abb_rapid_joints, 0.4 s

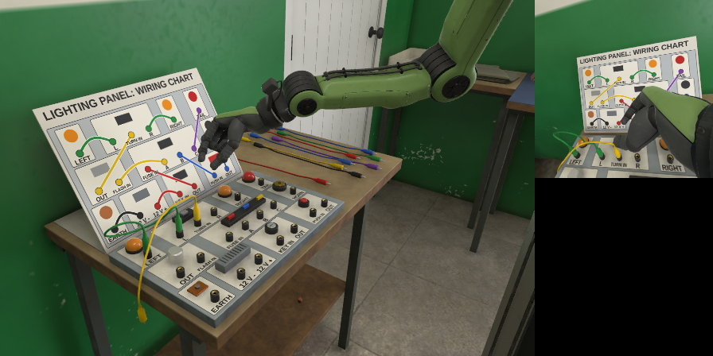R joints -4 22 94 -36 83, 541 -309 980, 58 37 -72, 56 -83 3, 13, tips 15 27 124, 15 66 125, 7 44 74, -10 40 66. Torso joints 912. Camera 554 442 1332, -15 -87 -47, -99 17 1
MoveAbsJ [-4.3,22.1,93.6,-36.1,83.4], vmax, fine, tool0;
g_MoveTo 12.7;
Set_thumb [14.8,27.1,124.5];
Set_index [15.3,66.1,125.2];
Set_middle [6.5,43.6,74.4];
Set_ring [-9.8,40.4,66.2];
Set_torso [912.4];

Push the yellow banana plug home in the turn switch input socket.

MoveAbsJ [-3.7,21.4,90.1,-33.2,82.8], vmax, fine, tool0;
g_MoveTo 12.5;
Set_thumb [14.9,26.7,124.4];
Set_index [15.2,66.0,125.2];
Set_middle [6.5,43.6,73.8];
Set_ring [-9.9,40.7,65.6];
